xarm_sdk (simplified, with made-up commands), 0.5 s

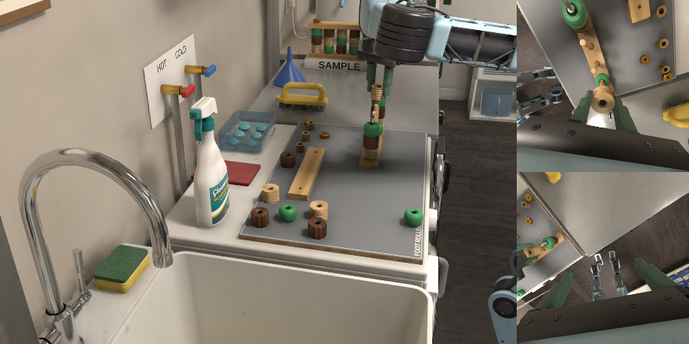R 428 -55 1174, 0 0 -100, 0 -100 0, 110. L 471 194 1006, 1 0 -100, 98 -19 1, 36. Base. Camera -92 1441 1509, 53 -69 -48, -80 -59 -3
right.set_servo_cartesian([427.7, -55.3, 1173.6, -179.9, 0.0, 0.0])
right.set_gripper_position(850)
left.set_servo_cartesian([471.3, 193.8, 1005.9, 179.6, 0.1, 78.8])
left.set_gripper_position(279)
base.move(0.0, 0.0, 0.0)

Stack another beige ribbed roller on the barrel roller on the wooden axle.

right.set_servo_cartesian([428.2, -55.9, 1173.2, -179.9, 0.0, 0.0])
left.set_servo_cartesian([470.9, 194.5, 943.9, 180.1, 0.1, 78.8])
left.set_gripper_position(203)
base.move(-0.2, 0.1, 0.0)
